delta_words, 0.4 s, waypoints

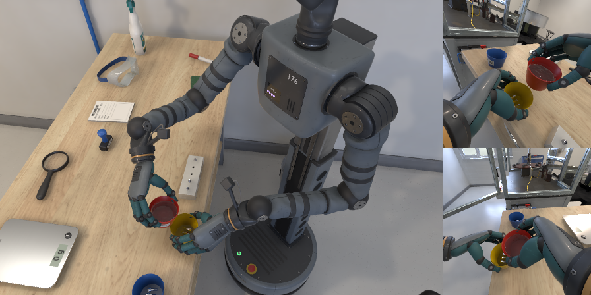R -145 745 423, 54 77 -33, -47 -6 -88, 65, tips 15 8 124, 21 87 125, 4 87 125, -13 84 122, -27 83 109. L -101 816 414, -67 60 43, 55 0 84, 65, tips 15 -7 125, 20 -88 125, 4 -87 125, -13 -83 122, -27 -84 109. Camera 1718, 0 76 65, 100 0 0

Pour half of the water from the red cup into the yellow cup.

R left 1 away 1 close 15t501518499i500489500m500494499r500497500l500500500 L right 0 close 15t501482499i501511500m500505499r500502500l500500500
